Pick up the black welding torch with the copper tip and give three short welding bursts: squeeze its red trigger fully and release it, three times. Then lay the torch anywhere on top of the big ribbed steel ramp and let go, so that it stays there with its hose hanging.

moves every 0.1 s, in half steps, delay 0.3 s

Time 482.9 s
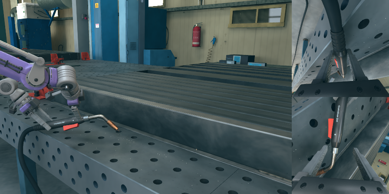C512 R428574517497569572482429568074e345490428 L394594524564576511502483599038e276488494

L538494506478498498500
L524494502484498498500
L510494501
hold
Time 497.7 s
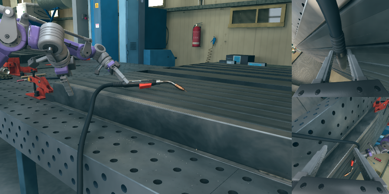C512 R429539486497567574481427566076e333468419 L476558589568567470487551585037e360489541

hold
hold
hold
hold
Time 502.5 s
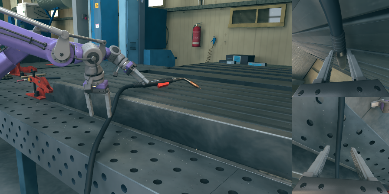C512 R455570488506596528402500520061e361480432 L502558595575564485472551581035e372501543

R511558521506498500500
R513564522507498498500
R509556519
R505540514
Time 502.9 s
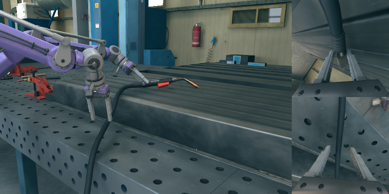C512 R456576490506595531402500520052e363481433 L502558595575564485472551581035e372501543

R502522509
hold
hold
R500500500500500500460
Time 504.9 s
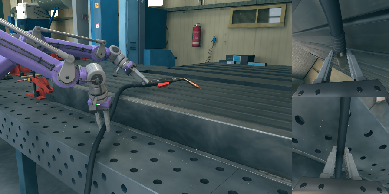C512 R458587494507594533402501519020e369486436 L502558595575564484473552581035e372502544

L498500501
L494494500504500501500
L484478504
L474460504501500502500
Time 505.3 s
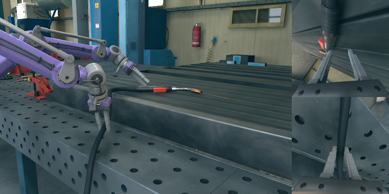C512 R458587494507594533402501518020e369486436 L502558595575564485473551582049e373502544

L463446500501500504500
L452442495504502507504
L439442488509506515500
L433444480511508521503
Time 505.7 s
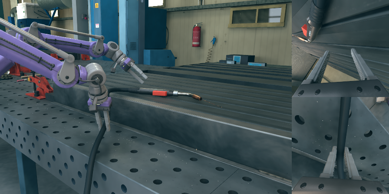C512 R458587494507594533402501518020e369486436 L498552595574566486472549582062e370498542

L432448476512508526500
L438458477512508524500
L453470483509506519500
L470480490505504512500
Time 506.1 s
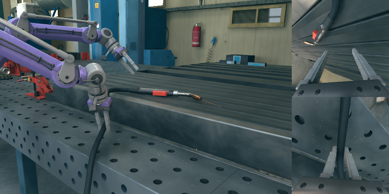C512 R458587494507594533402501518020e369486436 L485540592565575488470540586069e362489537

L486490496
L498498499501500502504
hold
hold
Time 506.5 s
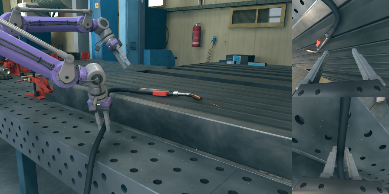C512 R458587494507594533402501518020e369486436 L475533589555583490469531590069e358484533

L500502500498500499497
hold
L500500500500500500500
hold
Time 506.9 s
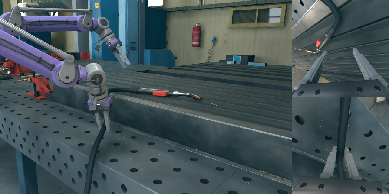C512 R458587494507594533402501518020e369486436 L475533589555583491469531590073e358483533

hold
R497502495
R492506490
R490508485
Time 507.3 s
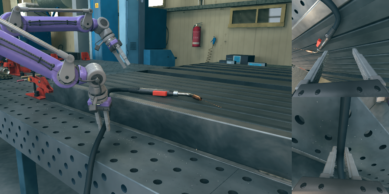C512 R458587494507594533402501518020e369486436 L475533589555583491469531590070e358483533

R490508485
R488506484
R487506486
hold
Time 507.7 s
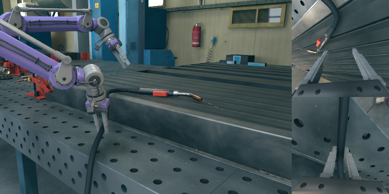C512 R456588492507594533402501518020e368485435 L475533589555583491469531590070e358483533

R498502499
hold
hold
hold
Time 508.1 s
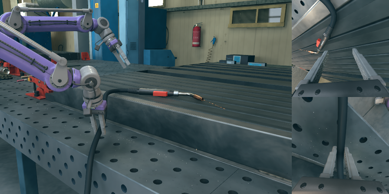C512 R454589489507594533402501519020e367484434 L475533588555583491469531590070e358483533

hold
hold
hold
L511508490505508497500
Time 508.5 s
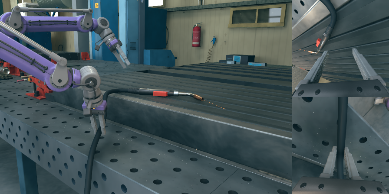C512 R454589489507594533402501518020e367484434 L475533589555583491469531590070e358483533

L520518480510516494503
L529524468514522493500
L537528462519528491497
L539532461520532489500
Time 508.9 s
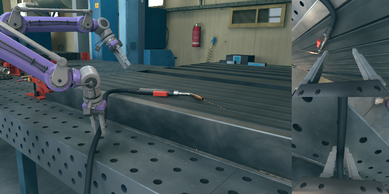C512 R454589489507594533402501518020e367484434 L477535587556582490473529592070e358483533

L537532460518532486493
L536530458516532486500
L536528458514532485500
L535526462514530485500
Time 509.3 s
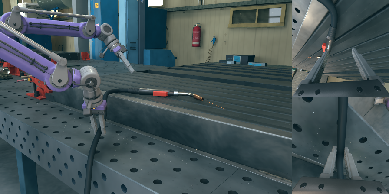C512 R454589489507594533402501518020e367484434 L484541579560580489495518598066e360484530

L534524466512528485500
L528520474509522488500
L517514484506516491503
L508508492
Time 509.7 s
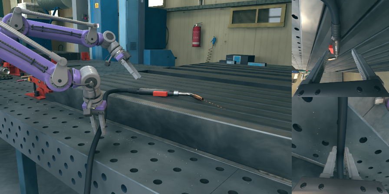C512 R454589489507594533402501518020e367484434 L492547570565574483519506598066e362485529

L503502497501504498500
L501500498498502499495
hold
hold
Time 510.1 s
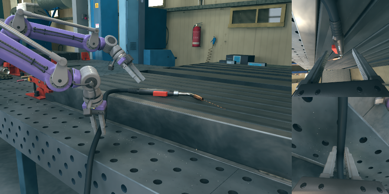C512 R454589489507594533402501518020e367484434 L495549567567571480529500596069e364486530

hold
hold
hold
L504518499
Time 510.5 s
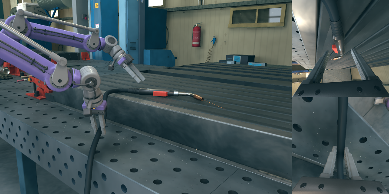C512 R454589489507594533402501518020e367484434 L495549567567571479529501596064e364487530

L509536496500500500503
L512548495
L511552497
L507546498500500500495
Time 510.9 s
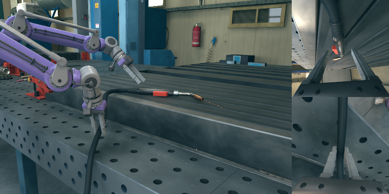C512 R454589489507594533402501518020e367484434 L495552567567571479529501596064e365487530

L502534499
L500518500
L499506502502500501506
hold
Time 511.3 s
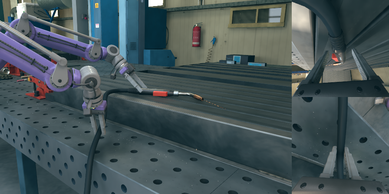C512 R454589489507594533402501518020e367484434 L497561566567571479529501596067e368490531

L500500500500500500460
L500500500500500500460
L500500500500500500460
L500500500500500500460
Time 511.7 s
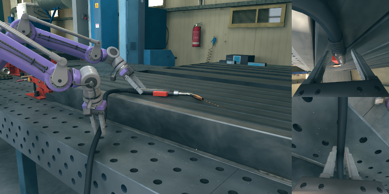C512 R454589489507594533402501518020e367484434 L497563566567571479529500596062e368490531

L499500502500498500460
hold
R501498502 L501498502
R506486502 L505494503498500499500
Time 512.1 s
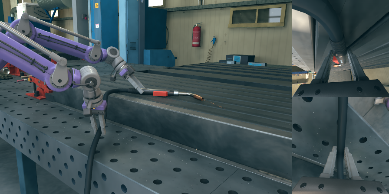C512 R454589489507594533402501518020e367484434 L497563566567571479529500596040e368490531

R511472499500498500500 L510486503499500498500
R519456499502496501500 L516478502499498496500
R527448499502496501500 L522474504500498494500
R538446498500494500500 L528472505498498493500
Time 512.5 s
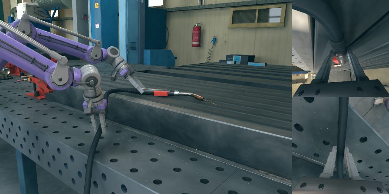C512 R455587489507594533402501518020e366484434 L498563566567571479528501596040e369491531

R546450498500492500500 L534476505498498493500
R549458494500490500500 L538482504500496494500
R552470493500490500500 L540488504499496496500
R552486493501490498500 L540494504501496496500
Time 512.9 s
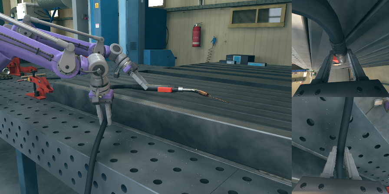C512 R461577488505594533401500514020e367484433 L503558567569569480526501596040e370492531

R551500495501490498500 L540502506501496498500
R549514494501490498500 L540510506500496500500
R545526495500492500500 L536516505502498501500
R541536494500492500500 L532520502502498501500
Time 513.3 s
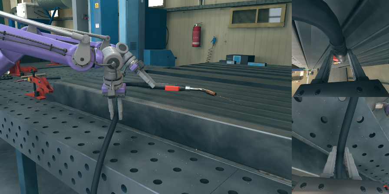C512 R472573487502594534400500506020e374489433 L512556567571568483523501597040e375498533

R535540493501492498500 L526520503501500502500
R525538492 L515518504501500502500
R516534494501496498500 L509516504501500502500
R507520496
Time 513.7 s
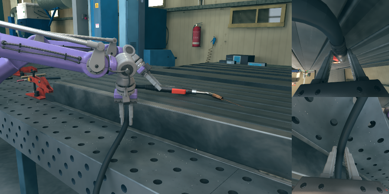C512 R481579486500594534400500500020e383499435 L520560568570570485519501598040e382506534

L499502504
hold
hold
R502500499
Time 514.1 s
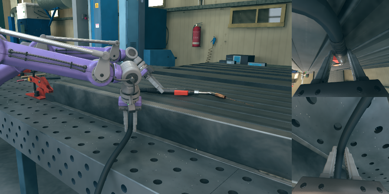C512 R484584485499594534400500498020e387505435 L522563568570570486518502598040e384511534

hold
hold
hold
hold
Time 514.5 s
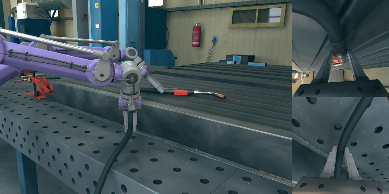C512 R484584485500594534400500498020e387505435 L522563568570570486518502598040e384511534

R494500507502502499500
R488500513502506499500
R487500517501508498500
R487500519500508500500
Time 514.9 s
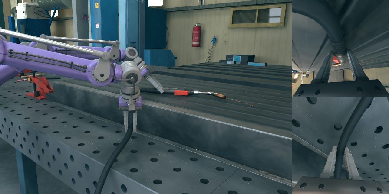C512 R484584485500594534400500499020e387505435 L522563568570570486518502598040e384511534

R487498519502510501500
R489498520502508499500
R492498514502504499500
L500502500502500501514
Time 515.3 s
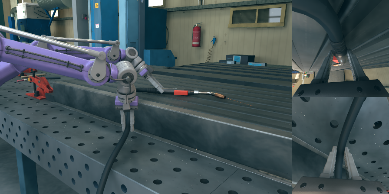C512 R481585488502594533400500505020e385502436 L522563569569571485519501598040e384511535

R498498508 L500502500502500501511
hold
hold
hold
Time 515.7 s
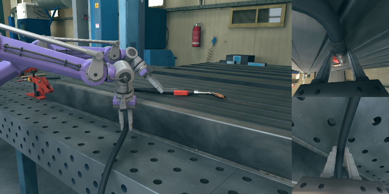C512 R480584489503594533400500508020e383500436 L522563569569571486520501598040e385512535

hold
hold
hold
L502500501500500500516
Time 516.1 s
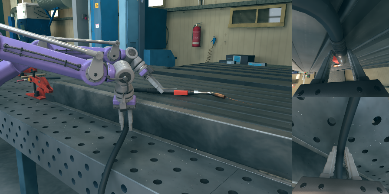C512 R480584489503594533400500508020e383500436 L522563569569571486520501598048e384511535

hold
hold
L499502502
L498498501
